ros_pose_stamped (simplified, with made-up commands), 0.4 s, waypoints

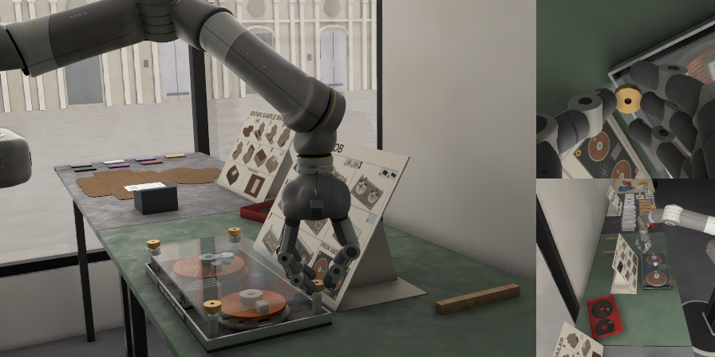R 545 -392 934, 0 0 -100, -80 59 0, 20, tips 0 -20 176, 30 12 176, 0 23 179, -30 14 176. Base. Camera -4 -1200 1292, 49 85 -19, 86 -50 -4
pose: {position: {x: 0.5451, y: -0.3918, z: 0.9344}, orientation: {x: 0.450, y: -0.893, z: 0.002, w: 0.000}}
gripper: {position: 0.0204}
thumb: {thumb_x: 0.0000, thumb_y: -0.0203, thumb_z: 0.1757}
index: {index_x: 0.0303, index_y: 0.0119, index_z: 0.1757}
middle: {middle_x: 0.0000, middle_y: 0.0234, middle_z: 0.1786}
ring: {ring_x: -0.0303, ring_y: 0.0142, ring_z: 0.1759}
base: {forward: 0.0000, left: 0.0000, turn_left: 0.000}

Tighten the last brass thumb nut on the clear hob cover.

pose: {position: {x: 0.5430, y: -0.3913, z: 0.9331}, orientation: {x: 0.031, y: -1.000, z: 0.003, w: 0.001}}
gripper: {position: 0.0060}
thumb: {thumb_x: 0.0000, thumb_y: -0.0088, thumb_z: 0.1714}
index: {index_x: 0.0303, index_y: 0.0120, index_z: 0.1757}
middle: {middle_x: 0.0000, middle_y: 0.0122, middle_z: 0.1756}
ring: {ring_x: -0.0303, ring_y: 0.0143, ring_z: 0.1758}
